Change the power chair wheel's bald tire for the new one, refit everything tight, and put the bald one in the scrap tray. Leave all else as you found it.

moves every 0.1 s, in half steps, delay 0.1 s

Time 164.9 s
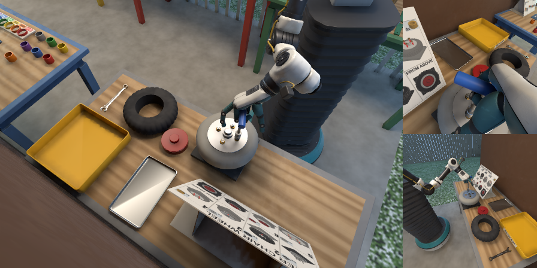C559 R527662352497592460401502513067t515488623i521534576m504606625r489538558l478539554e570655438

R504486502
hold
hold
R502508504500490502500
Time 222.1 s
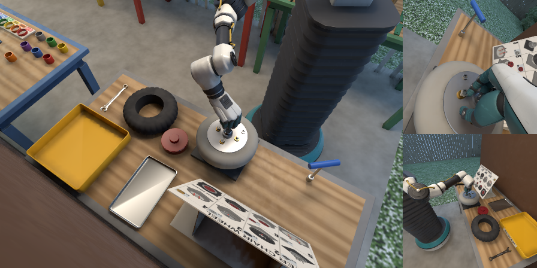C559 R522686374500600500574500432011t515530624i515568626m506544574r490540566l479539559e521630465

R548498485t501499500
R515496459
R479496455
R477498487
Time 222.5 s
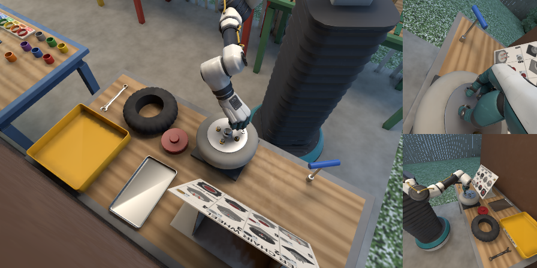C559 R524686368500600500574500432014t517525625i515564626m506544574r490540566l479539559e526636459

R494500521t497505499
R501498530
hold
hold
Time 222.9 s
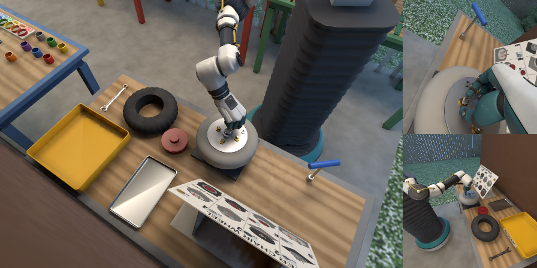C559 R523686372500600500574500433009t514529624i515564626m506544574r490540566l479539559e523633463

Rt501500500
hold
hold
R502498500
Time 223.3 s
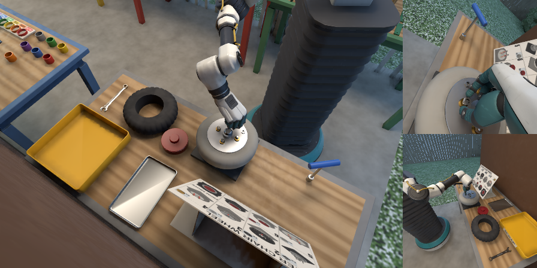C559 R523686371500600500574500432009t515530624i515564626m506544574r490540566l479539559e523633463

hold
hold
R504500498t500504500i501494500
R504502496
Rt499504500i500494500
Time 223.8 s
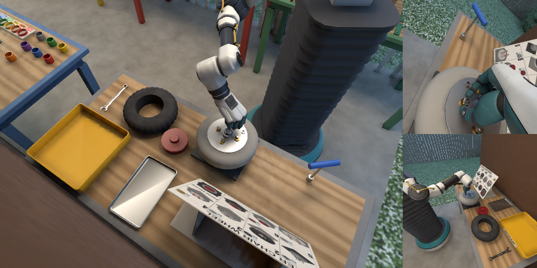C559 R523687371500600500574500432005t515532624i516560626m506544574r490540566l479539559e524634462

Rt499504500i500494500
Rt500503499i500496499
Rt500507498i501493497m500500498r500501499l500500499
Rt501511496i502489495m500500497r500500497l501500497
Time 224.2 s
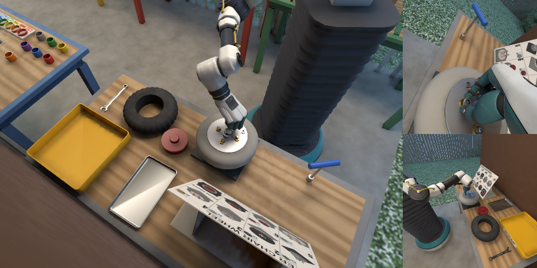C559 R523687371500600500574500433003t515533624i516558626m506544574r490540566l479539559e524634462

Rt501512496i502488495
Rt501512496m500500497r500500497
R500496498500494500500m500500497r500500497l501501497
R500494498500488500500t499511496m500500497
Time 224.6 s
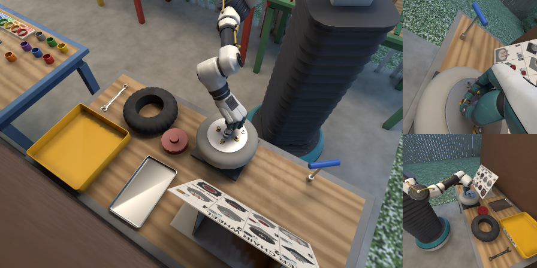C559 R523687371500600500575500434001t517534624i516557625m506544570r490540562l479539556e525634461

R500494498500482500500m500500497r500500497
R500494498500478500500m500500497r500500497l500500498
R500494496500472500500
R500492496500466502500m500500497r500501498l500500498
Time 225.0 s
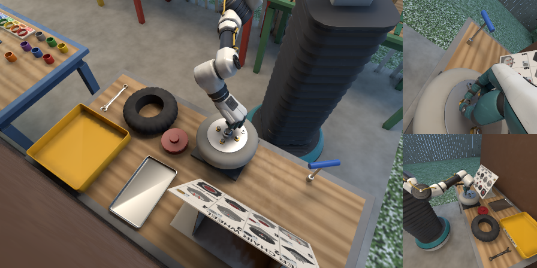C559 R523687371501600500585500447001t518534624i516557625m506545567r490540559l479540553e527635456

R500492496500462502500
R502492498500462500500
R502490498500472500500t496511497m500500497r499501499l500501499
R502490498500480500500
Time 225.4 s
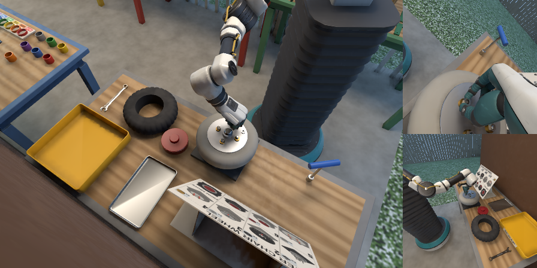C559 R523686371500600500596500471002t516534624i516557625m506545564r490541557l479540552e530636448

R502488500500484500500
R504484500500486500500r500501499l500501499
R504482502500486500500
R502482504500486500500t500508498i501493498r500501499
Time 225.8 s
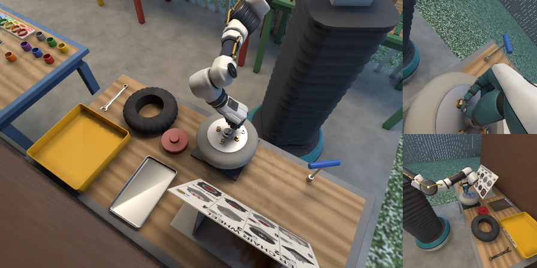C559 R523684371500600500598500481000t514540622i517551623m506545563r490542556l478541551e531635444

Rt502502499
R502494502t502504499i501496499r500501500
Rt501499502i499502502m500499512r500498510l501497509
hold
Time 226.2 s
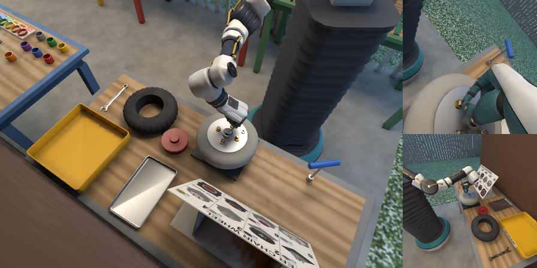C559 R523683371500600500599500483000t515539623i517551624m506544564r490542558l479541552e531635443

Rt500501502i499500502
Rt500504500i500497500
Rt501503499
R504494502t501509497i501491497m500500498r500500499l500501499
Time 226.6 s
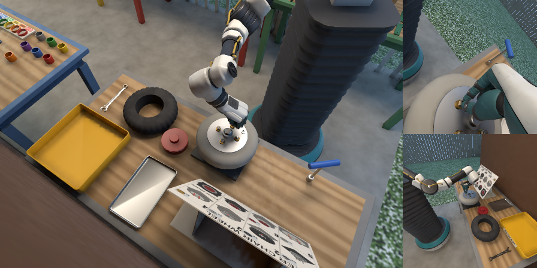C559 R523683371500600500599500483000t515540624i516552626m506544574r490540566l479539560e531635443

Rt502514495i503486495m500500497r500500497l501500497
Rm500500497
Ri502487495m500500497r500500497l501500497
Rm500500497r500500497l501500497
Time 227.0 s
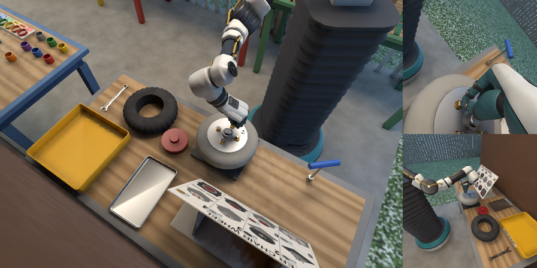C559 R523683371500600500599500483000t515542624i518551626m506544571r490540562l479539556e531635443

R502496502500508500500t501511496i500489495r500500498l500500499
R500496502500522500500t501502498i500499498m500500501r500500501l500500501
R500496502500534500500t501492500i499509500m500500504r500501503
R502496502500538502500t500488500i498514500m500500505r500500504l500500502
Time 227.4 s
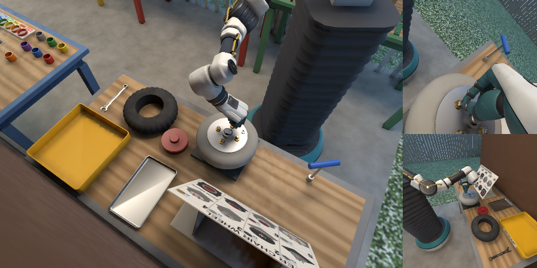C559 R523683371500600500595500469000t515540623i516553625m506544571r490540563l479539556e529634448

R504498502498536500500t500489501i498511501m500500502r500500502l500500502
R502498502498536500500m500500502r500500502
R502496500500538500500i500502500l500500502
R502496500500540500500
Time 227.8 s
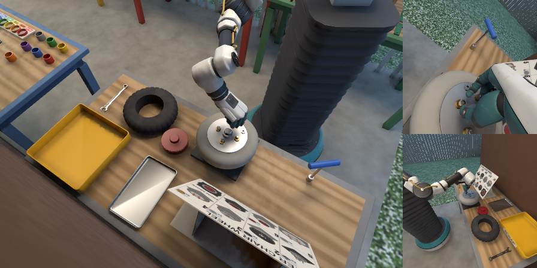C559 R523683371500600500583500444009t515530624i515564626m507544574r490541565l479539558e524633458

R502496500498532500500
hold
hold
R502498500500500500500
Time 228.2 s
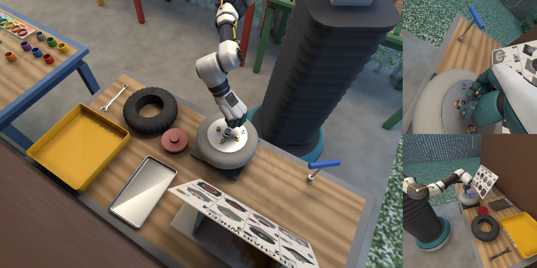C559 R523683371500600500574500432009t515529624i515564625m507544575r490541566l479539559e522632462

hold
R502502500
R502508502
R502512502
R502510500
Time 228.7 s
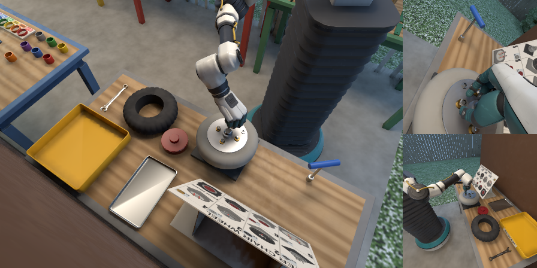C559 R523685371500600500574500432009t515529624i515564625m507544575r490541566l479539559e523633462

R492506499
R474500499
R481498512
R514496536
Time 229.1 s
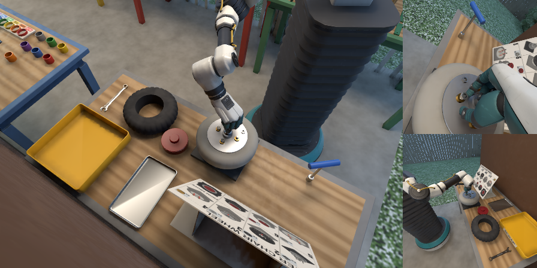C559 R520686372500600499574499432011t515529624i514569626m507544575r490541566l479539559e523632462

R545498531
R554500500i501491499
R530498465
R490500447i500499500
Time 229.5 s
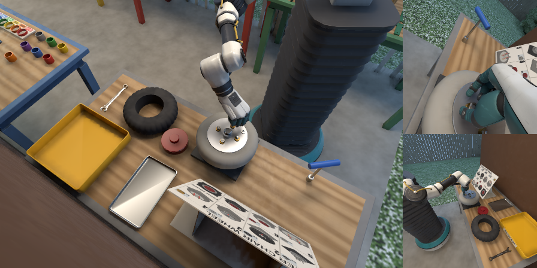C559 R527686371500600500574500432010t517528625i515563625m507544575r490541566l479539559e525635463

R471500467
R481496504i500501500
R495494528t498507499
Rt500503499
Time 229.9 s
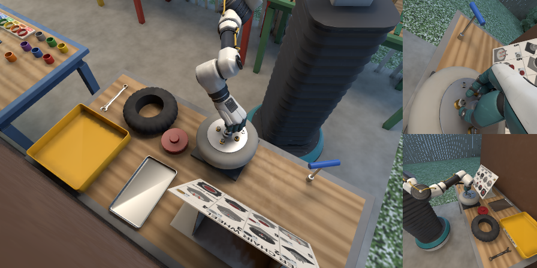C559 R523686370500600500574500432009t515529625i515564625m507544575r490541566l479539559e524634461

R503494508t500501500
Rt500499500
hold
hold
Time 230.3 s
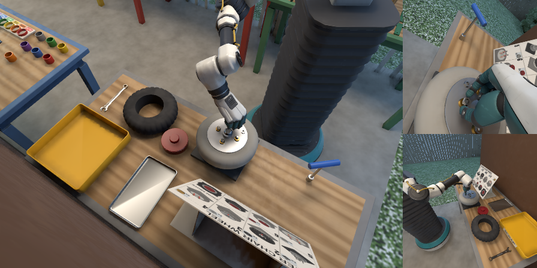C559 R523686371500600500574500432009t515530624i515564625m507544575r490541566l479539559e524633462

R500498500
R500498500
hold
hold
R504498498500528500500
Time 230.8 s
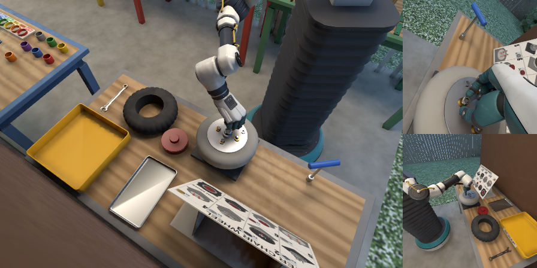C559 R523686371500600500574500433009t515529624i515564625m507544575r490541566l479539559e524633462

R504500498500556500500
R502498500500568502500
R502496500500564500500
R504496500498540500500
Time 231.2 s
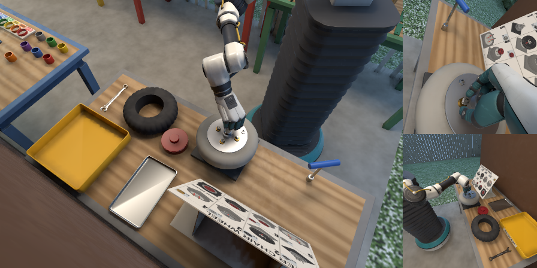C559 R523686371500600500542500409009t515529624i515564625m507544575r490541566l479539559e523633471

hold
hold
hold
hold
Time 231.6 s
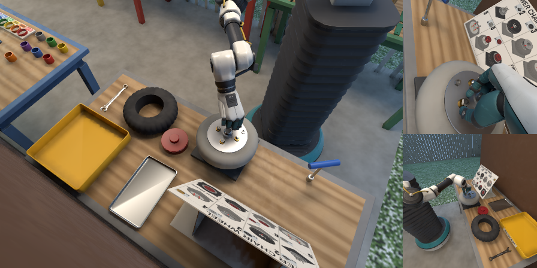C559 R523686371500600499532499405009t515529624i515564625m507544575r490541566l479539559e523634473

hold
R502498502502500500500
hold
hold
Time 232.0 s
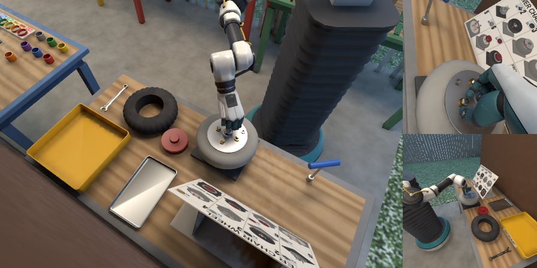C559 R523687371500600500532500405009t515529624i515564625m507544575r490541566l479539559e523634472

hold
Rt500505500i500495500
R504498500
Rt500505500i500495500
Rt500505500i501494500
Rt500501499i500498499
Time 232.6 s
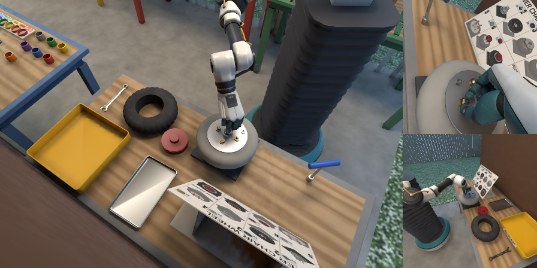C559 R523687371500600500532500405003t515533625i516560626m507544575r490541566l479539559e523634472

Rt501506498i501494498m500500499r500500499
Rt501510496i502489495m500500497r500500497l500500498
Rt501513496i502487495l501500497
Rm500500497r500500497
Ri502488496m500500497r500500497l501501497
Rm500500497
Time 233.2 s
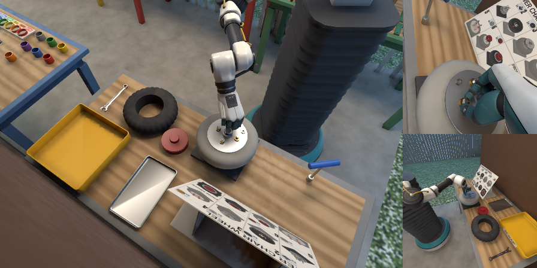C559 R523687371500600500532500405001t515535624i516558625m507544571r490541562l479539556e523634472

Rm500500497r500500497l500500498
Rm500500497r500500497l500500498
hold
Rm500500497r500501497l500501498
